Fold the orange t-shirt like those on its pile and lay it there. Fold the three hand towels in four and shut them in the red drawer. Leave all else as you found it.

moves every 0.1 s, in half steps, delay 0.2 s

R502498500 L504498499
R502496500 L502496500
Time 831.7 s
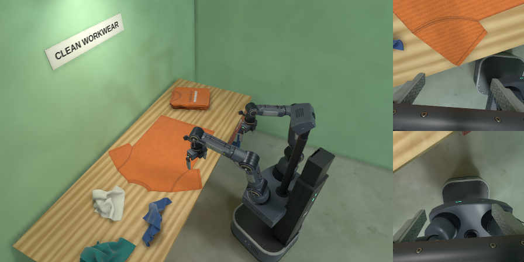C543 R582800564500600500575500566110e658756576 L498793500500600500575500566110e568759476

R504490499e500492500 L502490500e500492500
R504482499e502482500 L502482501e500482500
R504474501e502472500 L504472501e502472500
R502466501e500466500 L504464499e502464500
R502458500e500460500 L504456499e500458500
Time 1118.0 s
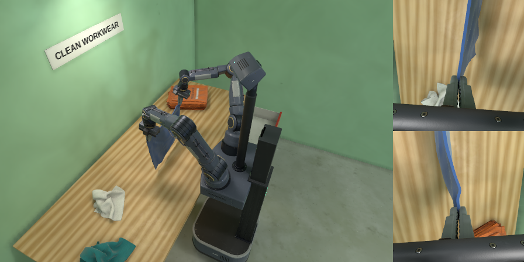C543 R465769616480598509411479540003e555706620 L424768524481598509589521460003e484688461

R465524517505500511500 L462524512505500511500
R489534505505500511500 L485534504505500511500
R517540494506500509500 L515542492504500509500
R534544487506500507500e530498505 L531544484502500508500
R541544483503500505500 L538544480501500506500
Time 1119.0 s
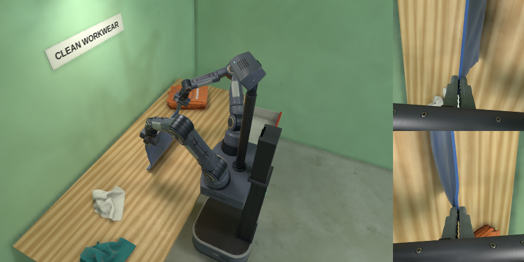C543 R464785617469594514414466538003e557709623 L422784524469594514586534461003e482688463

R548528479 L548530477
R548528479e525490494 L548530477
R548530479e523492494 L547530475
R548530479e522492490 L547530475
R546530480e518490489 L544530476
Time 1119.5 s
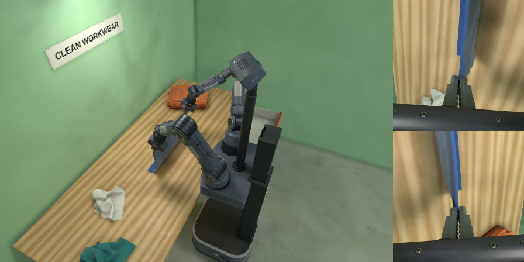C543 R476793612469594514414466538003e564705621 L434793519469594514586534461003e486687462

R546530480 L544530478
R546532480500500498500 L546532478500498498500
R546532480 L546532478
R546532480500500498500 L546532478500500498500
R548530477500500498500 L546532478
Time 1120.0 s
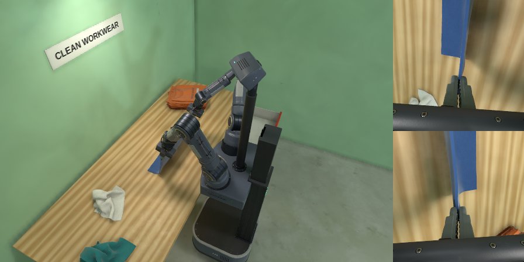C543 R487801607469594513414466538003e568703618 L445801513469594514586534462003e489685462

R546530478 L546532478
R546530480501500498500 L546532478498500499500
R541528483e505506505 L542528479
R533522485500500498500e506508507 L535524483500498498500
R528516487e504506507 L528518487
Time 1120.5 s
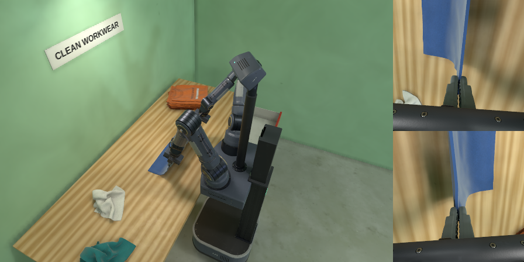C543 R499810602471595513413468539003e570701616 L457809508471595513586532461003e490685468

R518510491e501502504 L518512491
R511506495 L511506493500500500500
hold
hold
hold
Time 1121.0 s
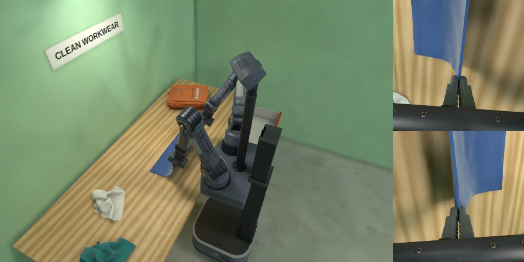C543 R505814599471595512413469539003e571703618 L463814506472595513587531462003e490685473

hold
R493500506499500494500 L492498500497500495500
R486502510497500488500 L483500506493500489500e489504505
R477502514493500481500 L473502515492500484500e465516491
R471504518491500480500 L470504518491500480500
R466506519490500476500 L466506519489500474500
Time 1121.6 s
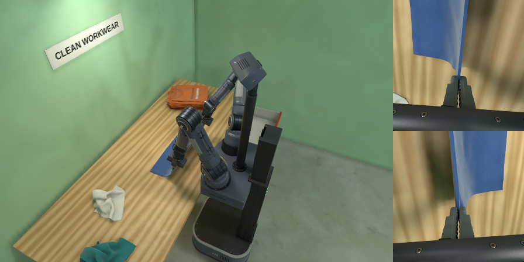C543 R503814600475596511412473539003e569704619 L461814506475596511588527461003e489685473

R464508520489500474500 L464508520489500472500
R462508520489500472500 L460510523489500472500
R460510521489500472500 L460510523489500472500
R458512521489500472500 L458514523489500472500
R458516523489500472500 L458516521489500472500
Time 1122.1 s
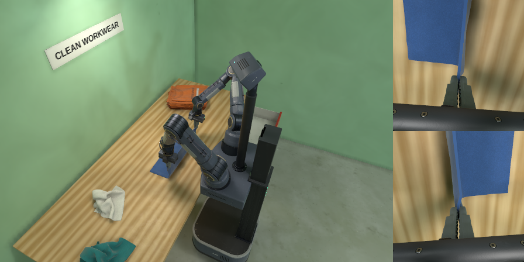C543 R494816605496600501409496541003e558715628 L452816512496600502591504459003e474693470

R460518521489500474500 L458520521487500474500
R460520521489500474500 L458520521487500474500
R459522519492500475500e427564504 L459524519488500476500
R461526516492500477500 L458526515490500478500
R461530516490500478500 L460530514490500478500
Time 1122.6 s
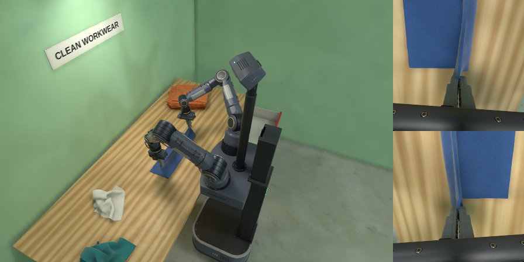C543 R483820611520597490411523540003e540729632 L441820518520597491589478460003e459708476

R463532516491500480500 L461532516490500478500
R465534515493500479500 L463536516491500480500
R465536515493500481500 L464538513491500482500
R467538515493500481500 L468540512491500482500
R470540514494500483500 L470542512492500484500
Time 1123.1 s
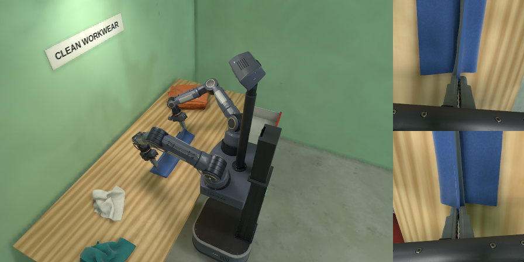C543 R473828615539590482418543537003e523745630 L430828523539590483582457463003e448727486

R478538510495498487500 L476540510495500487500
R484534508498498490500 L483534506496500491500
R489526505499500494500 L490526502497500495500
R495520503499500496500 L494518501
L498510500500500498500
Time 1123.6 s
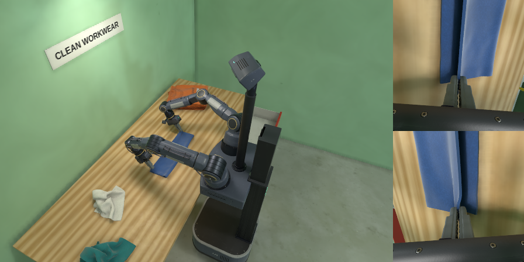C543 R466838619551583477424556534003e508760622 L423838526551583478576444466003e443749494

R502502500
hold
hold
R504496499500500500515 L503496497500502500514
R505494497 L505494497500502500516
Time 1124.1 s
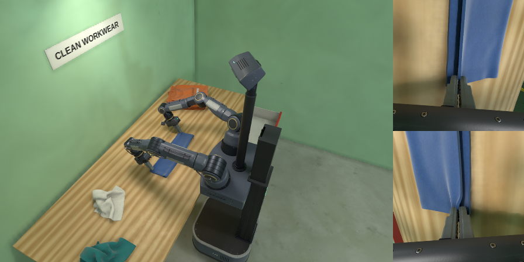C543 R465841619552582476425557533003e506764620 L422841526552582477575443466003e443753496

R507494496 L507494496
R507494496500500500509 L507494496500500500513
R503494497 L503494497
R501494498 L500494500
hold
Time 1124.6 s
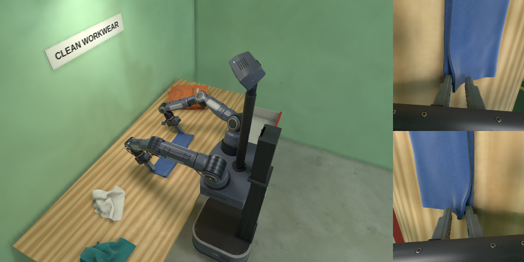C543 R466840619552582476425557533022e507763621 L423840526552582476575443466022e443752496

L502498500
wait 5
B501500500
B502500500
B503500500
B503500500
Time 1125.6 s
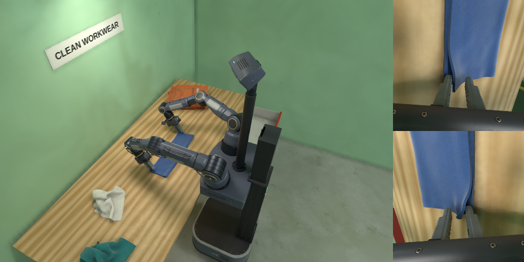C543 R465840619552582476425557533022e507762621 L422840526552582477575443466022e443752496

B503500500
B503500500
B504500500
B505500500
B505500501
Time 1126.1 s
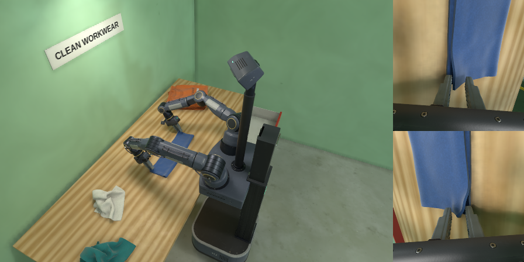C543 R464840620552582476425557533022e506762622 L421840527552582477575443466022e442752496

B505500501
R501498498 B505500500
B505500500
B505500500
B506500500
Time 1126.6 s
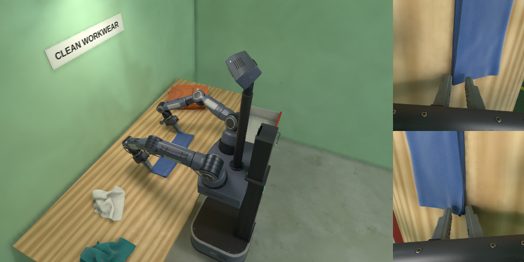C543 R461840621552582476425557533022e503762623 L418840528552582477575443466022e440752497

B506500500
B506500500
B505500500
B505500500
B506500501
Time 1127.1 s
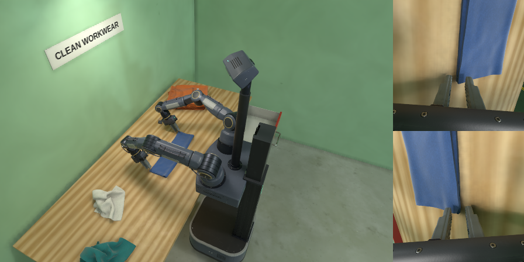C543 R459840622552582476425557533022e500762624 L416840529552582477575443466022e437752498

B506500501
B505500500
B505500500
B505500500
B504500500
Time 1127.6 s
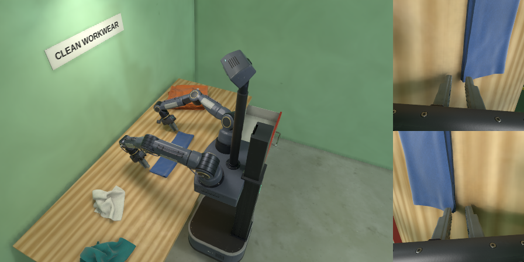C543 R456840623552582476425557533022e498762625 L413840530552582477575443466022e435752499

B504500500
B503500500
B503500500
B503500500
hold
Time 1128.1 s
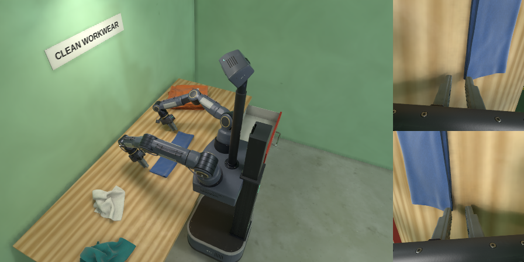C543 R454840624552582476425557533022e496762626 L411840531552582477575443466022e433751500

B502500500
hold
hold
hold
hold
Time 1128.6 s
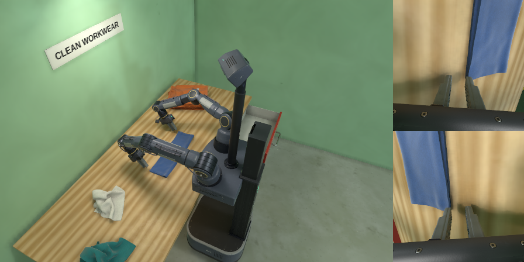C543 R453840624552582476425557533022e495762626 L411840531552582477575443466022e432751501

R502488500501496504504 L508482506501496504505
R500476500504490509500 L516466514504492509500
R500464502506486515500 L524448523505490513500
R502460501506482517506 L532444527506486515507
R503464503504480517500 L538448534504482517500
R502474501502478516500 L542462535503478518500
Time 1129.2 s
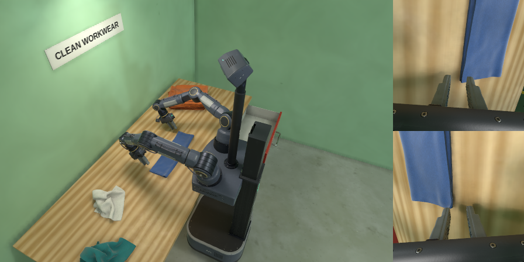C543 R453836624549585481420552530026e497757628 L413834534549585481579448468027e433743499

R504480499502476514500 L547472538502474516500
R506484499499474513500 L551474537502472516500
R508486498497474513500 L554478534502472514500
R508486498497474513503 L555480531502472514506
R508486498499474513500 L558480533502472514500
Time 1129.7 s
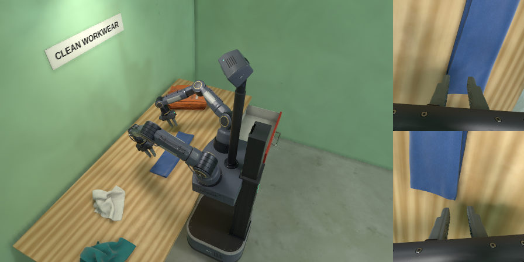C543 R454830625539592492409540513028e504747632 L424825543538592492591461485029e439724497

R510488498499474513504e524488512 L560480534502472514504
R510490498497474513500 L558484535500474515500
R509490496497474513500 L560488534500472515500
R510490498497474513500 L558488535502472516500
R510492498497474513500 L556488533502472516500
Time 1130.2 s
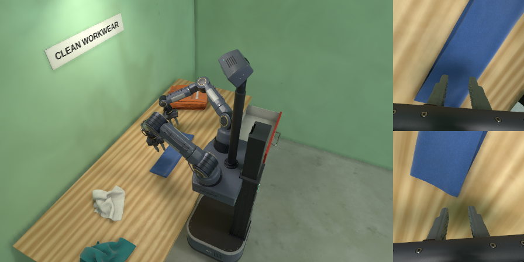C543 R456827625530595498405529490032e511742635 L438820552527596500596474508033e449712499

R510494498499474513500 L555490537502472514500
R509496496499474513503 L554494540500472515500
R509498496497474511500 L550496541500472515505
R509498496495474512500 L550498543499472513503
R507500494494472510500 L548500543497472511500
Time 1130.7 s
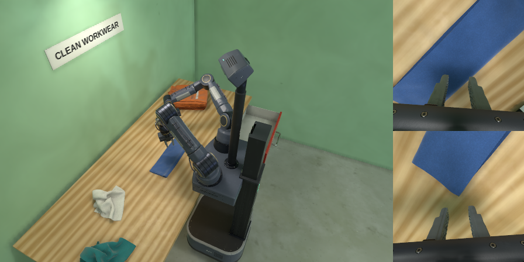C543 R458826624519598502407518468032e518737637 L453818562512599506594486532033e462703507

R509500494492472508500 L546502544496472509500
R509500494492472508500e524512512 L544504544496472509500
R509500494492472508500 L544508544496470509500
R509504494492472508500 L547510548494470510500
R509504494491472506505 L546512550494470508500
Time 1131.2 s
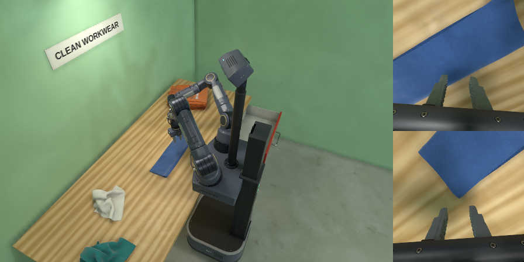C543 R460826624510600499417508445035e524737640 L465819574501600504584497555036e478702521

R511506493491472506500 L544514551496470507500
R508506492490472509503 L540516552496470509503
R506506492490472509500 L541518554496472509500
R508508492491472506500 L539522556496472509500
R508510490491472506500 L533524558496472507500
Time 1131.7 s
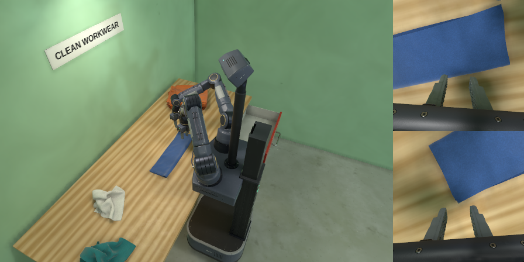C543 R462828622504600493433497426040e530740642 L476822587493600498566506575036e494708534

R508512492491474506500 L532526560495474505500
R506516492493478506500e511530510 L529530559497478503500
R506520492497484503500 L523532548499482502500
R504520493497488503500 L516530539499488502500
R503514495498492500500 L513522528500492502500
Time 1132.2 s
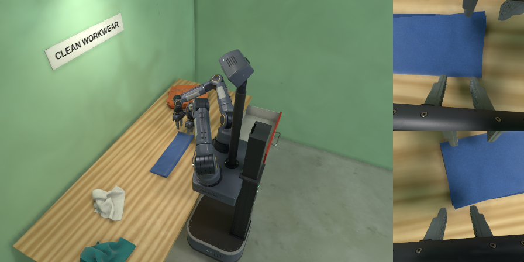C543 R463831621501599486453488413038e534744645 L484829603488599492546513588039e504723547

L508512515
R501500496500498500500
hold
hold
hold
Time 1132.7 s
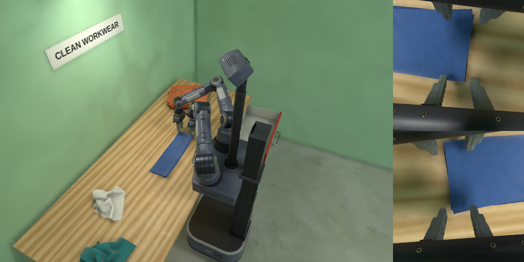C543 R464834620501599484459486410038e534748645 L487834610488599490539514591039e506732551

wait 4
R500504498 L501506498
R500514498 L500514498
R501526498 L500526498
R501532498 L501532498
R501534498 L503536497
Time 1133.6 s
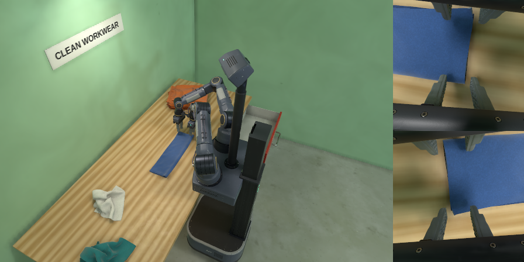C543 R464837620501599484459486410038e534748645 L487836610488599490540514591039e506733551

R501534498 L501534498
R501526498 L500526498
R501516498 L500516498
R501506498
R501504498 L501504498
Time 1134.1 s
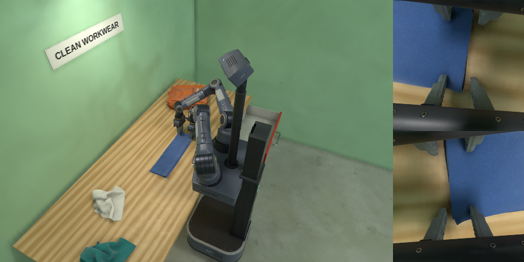C543 R464845620501599484459486410038e532753646 L487844610488599490540514591039e506739553

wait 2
R499504496498500500496 L499504494498500500495
R498504492496500501491 L498504492496500501491
R498504490 L498504490
R497504488497500503491 L497504488496498501490
R497502486495500503500 L497504486496498501500
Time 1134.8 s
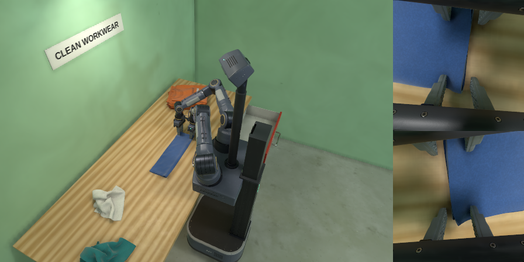C543 R464845620501599484459486410033e532754646 L487845610488599490540514591034e506740553

R498502490494500501495 L497504488496500501495
R498502490496500501500 L497504488497500503500
R498502492498500500495 L498502490497500503495
R498502490497500503500 L497502488496500501500
R498502492497500503495 L498504490496500501495
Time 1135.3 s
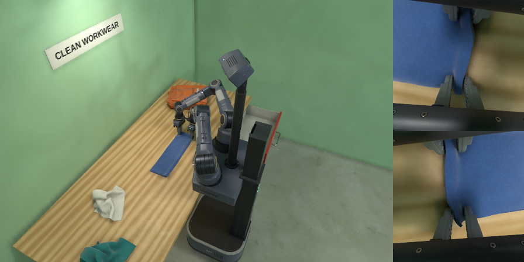C543 R463845619499598481459483411019e533754646 L487845608487598487539517591019e506740554

R499502490 L498504490496500501500
R500502492498500500497 L500504492496500501497
hold
L500504494
hold
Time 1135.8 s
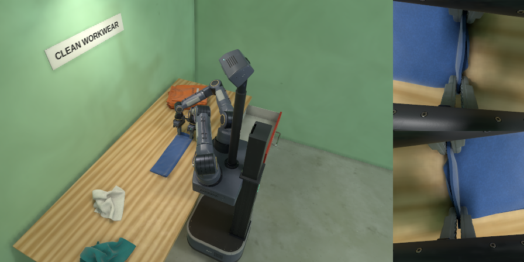C543 R462845617498598479459480411006e533755646 L486845607486598484539520590008e506741554

hold
R500504498500500500490
hold
R501504498 L500504494
Re502512501
hold
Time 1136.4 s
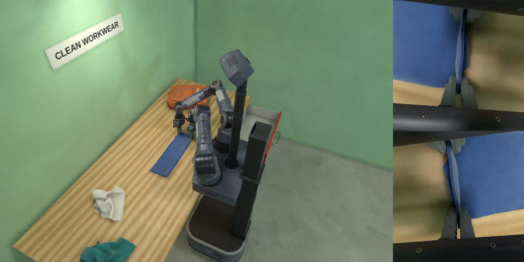C543 R462845617498598478459479411004e533755646 L486845607486598484539520590008e506741554

hold
hold
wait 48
R501490498502500500500 L500490494502500500500
R501474496504500499500 L500474492504500499500
R498456490507500496500 L499456490507500496500
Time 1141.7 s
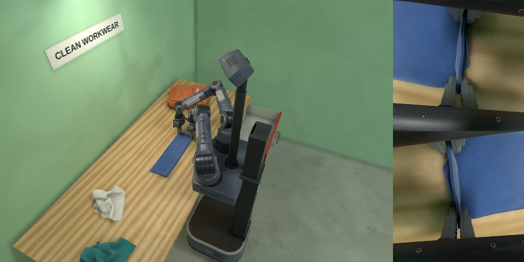C543 R462845617498598478459479411004e533756646 L486845607486598484539520590008e506741554

R497446486509500496500 L499444488509502496500
R494440485509500496500 L496438485509502496500
R493438481511500495500 L495438481509502496500
R489438474511498495500e478460485 L491438473511500495500
R486440469511498495500e473468484 L487440464511500495500
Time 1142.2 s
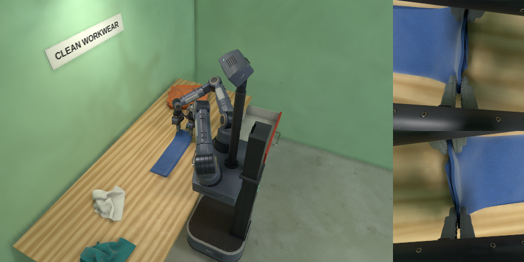C543 R461833615501599485458486410004e531747644 L485833604488599491540513591008e505728549

R484444463511500495500 L485444458509500496500
R483448459511500495500 L485448458509500496500
R482452453511498495500 L482452455509500496500
R482456453511498495500 L480458454509502496500
R482462455509500496500 L482466455509502496500
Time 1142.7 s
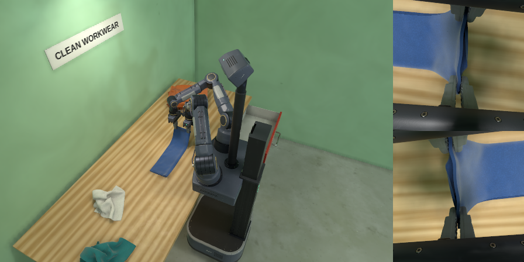C543 R457819606505600494459497409004e524737640 L481818596492600500540503591007e501711538

R483470459508500498500 L483470459507500496500
R488480468506500499500 L488478468505500497500
R492486477506500499500 L492486475
R497492486 L497492486502500500500
L499496494
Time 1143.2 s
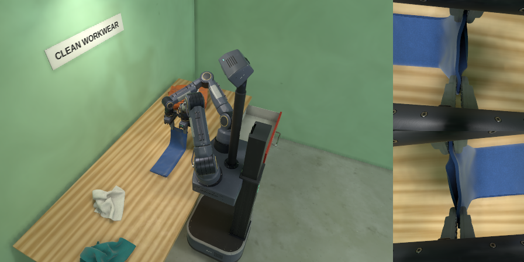C543 R453811596508600501459504409004e515732633 L477811586496600507541495591007e496700527

hold
hold
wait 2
R495492487504498499500 L496492485502500500500
R489486474505498497500 L491484471506500499500
R483478457507500496500e462498475 L483478459507500496500
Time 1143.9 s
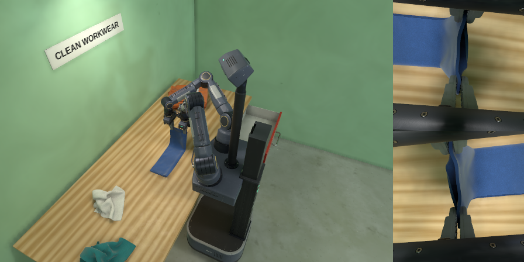C543 R453810595508600502459505409004e513731632 L476810585496600507541495591007e495699525

R481478449507500496500e457498470 L479478452507502496500
R477480444510500498500e449498462 L477480444509502496500
R474484440511500495500 L476484438509500496500
R473490437511498495500 L475490434509500496500
R471494435511498495500 L475492434509502496500
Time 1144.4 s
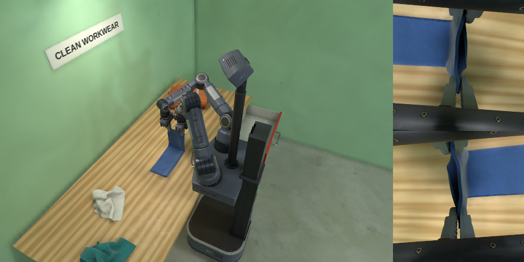C543 R448806585511599507460511409004e504730625 L472806575498599513541488590007e490692514

R470496433512500497500 L472496433509502496500
R473496435510500498500 L473498435509500496500
R473500435510498498500e447516437 L473502435509500496500
R473504435511498495500 L475504434509500496500
R473512435511498495500 L475512434509502496500
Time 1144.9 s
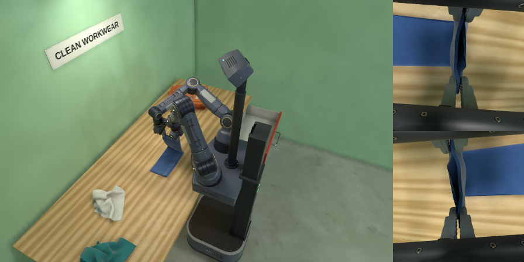C543 R441805569515598516461520410004e489730611 L464804559502598522541479589007e482688498

R473516437512500497500 L475518436511502495500
R474522439512500497500 L475522436511500495500
R474526440511498495500 L476524438511500495500
R477530444511498495500 L479530441509502496500
R480534447512498497500e468540424 L480536445509502496500
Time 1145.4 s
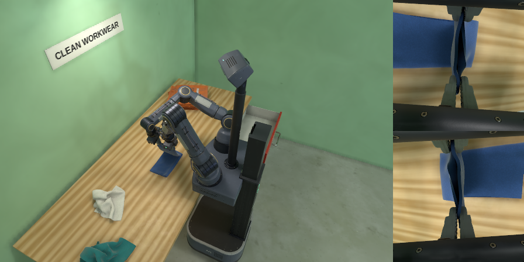C543 R434808553519595525463530412004e477735592 L457808543506595531541469586007e472688483

R481538449512500497500 L481540449511500495500
R482544453511500495500 L481542451511500495500
R483550457511498495500 L483548457511500493500
R484556461512498497500 L484554461511500493500
R486558469510498498500 L487560466509500496500
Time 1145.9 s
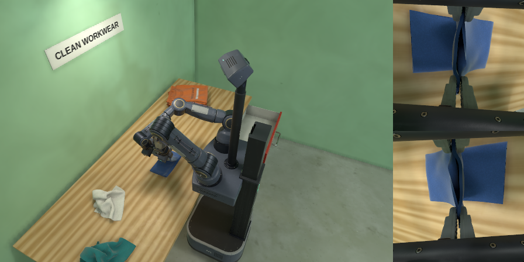C543 R428817539523591534465540415004e469745572 L451817529510591540540460582007e458696468

R489562474508500498500 L491562471
R494558483 L495558481
R498552490 L498550490
R500538498 L501540496500500500500
R502528500 L501528498
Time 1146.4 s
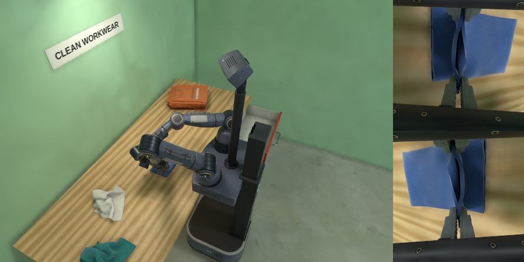C543 R424833531526588540467547418004e468759554 L448833520514588545539453580007e445712457

R502514500 L502514500
L502504500
hold
hold
R503498505500498500515 L505498503500500500505
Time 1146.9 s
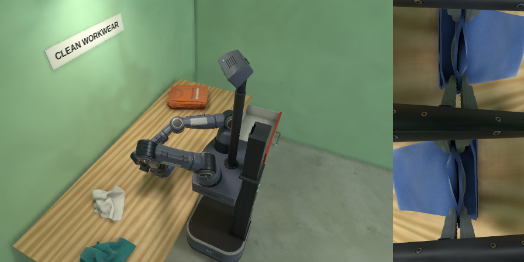C543 R424839530525588540467547418004e468763552 L447839520514588545539453579007e440718457

R504496507 L506496507500500500513
R504494509 L506496509
R504494507500500500520 L503496505500500500517
R502496500 L501496498
R499496490 L498496490
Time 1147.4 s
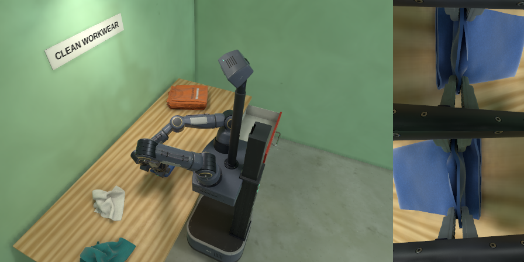C543 R424839531525588540467547418017e468762554 L448839521514588545539453579016e440718457

R495496479 L493496481
R491494473500500502504 L490496476500500500504
R491492473 L489492474
R492486477500500500506 L492486475500502500506
R493472481 L493474481
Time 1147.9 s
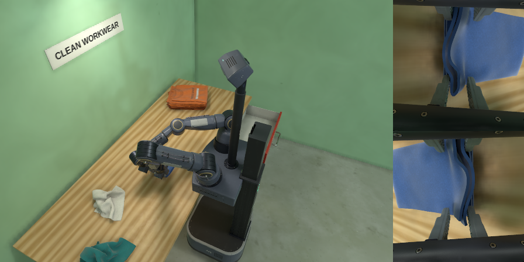C543 R422838527525588540467547418028e469764549 L446838516514588546538453579028e442717454

R497460488500500500506 L497462488500500502506
R502450500 L504450501
R506446509e495468528 L506446509498498500500
R506462517499506502500e493474539 L501462504496494499500
R507482519495512505500 L494480491494490500500
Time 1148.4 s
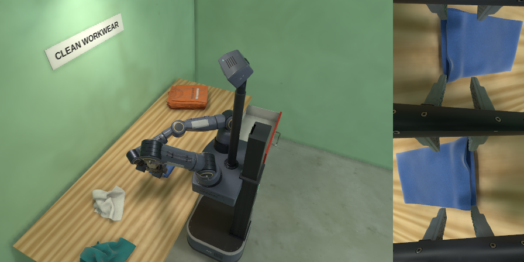C543 R421829524525588541467547418040e470762542 L445829513513588546539453579040e448710450

R507494521493518506500 L489492480490484501500
R509492527491520506500 L484492477486480503500
R508490533490524509500 L482492478485476504500
R508490533488526509504 L482492480484474502505
R507490533488528509500 L482492480484472502500
